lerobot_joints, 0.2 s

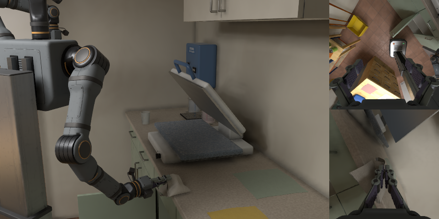R joints -37 9 81 -142 -48 -80, 332 -360 47, 92 -38 -3, -17 -47 87, 2. L joints 3 145 111 144 -76 12, 402 338 519, 0 0 -100, 0 -100 0, 106. Torso joints 936. Camera -775 -1001 685, 84 49 -25, 50 -86 -1
{"right_j1.pos": -36.9, "right_j2.pos": 8.6, "right_j3.pos": 80.9, "right_j4.pos": -141.8, "right_j5.pos": -47.7, "right_j6.pos": -79.7, "right_grip.pos": 2, "left_j1.pos": 3.3, "left_j2.pos": 144.7, "left_j3.pos": 111.2, "left_j4.pos": 143.5, "left_j5.pos": -76.0, "left_j6.pos": 12.4, "left_grip.pos": 100, "t1.pos": 935.9}

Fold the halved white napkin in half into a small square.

{"right_j1.pos": -35.0, "right_j2.pos": 4.5, "right_j3.pos": 79.2, "right_j4.pos": -139.4, "right_j5.pos": -48.0, "right_j6.pos": -74.5, "right_grip.pos": 0, "left_j1.pos": 3.2, "left_j2.pos": 144.7, "left_j3.pos": 111.2, "left_j4.pos": 143.5, "left_j5.pos": -76.1, "left_j6.pos": 12.4, "left_grip.pos": 100, "t1.pos": 935.9}
